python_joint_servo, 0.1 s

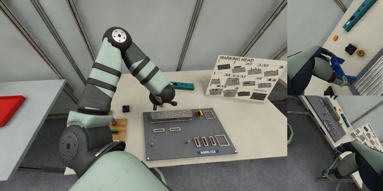R joints 149 36 -66 97 -69 -42 -80, 322 -486 182, 0 0 -100, 58 82 0, 51, tips 12 8 104, 20 71 105, 5 71 105, -8 34 56. L joints 125 26 49 131 81 17 48, 438 229 134, 1 3 -100, -77 -63 -3, 48, tips 13 4 105, 13 -75 106, 6 -38 53, -8 -36 47. Torso joints 777. Base. Head 40 52. Camera 112 46 654, 47 40 -78, 64 -76 0
right.servo_j([2.597, 0.625, -1.158, 1.689, -1.201, -0.729, -1.402])
right.gripper.move(0.051)
right.move_thumb(0.012, 0.008, 0.104)
right.move_index(0.020, 0.071, 0.105)
right.move_middle(0.005, 0.071, 0.105)
right.move_ring(-0.008, 0.034, 0.056)
left.servo_j([2.175, 0.451, 0.858, 2.284, 1.417, 0.301, 0.837])
left.gripper.move(0.048)
left.move_thumb(0.013, 0.004, 0.105)
left.move_index(0.013, -0.075, 0.106)
left.move_middle(0.006, -0.038, 0.053)
left.move_ring(-0.008, -0.036, 0.047)
torso.move(0.777)
base.move(0.000, 0.000, 0.000)
head.move(0.700, 0.901)

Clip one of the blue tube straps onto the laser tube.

right.move_thumb(0.012, 0.007, 0.105)
left.servo_j([2.212, 0.194, 0.814, 2.277, 1.323, 0.171, 1.071])
left.gripper.move(0.033)
left.move_thumb(0.015, -0.009, 0.106)
left.move_index(0.014, -0.060, 0.106)
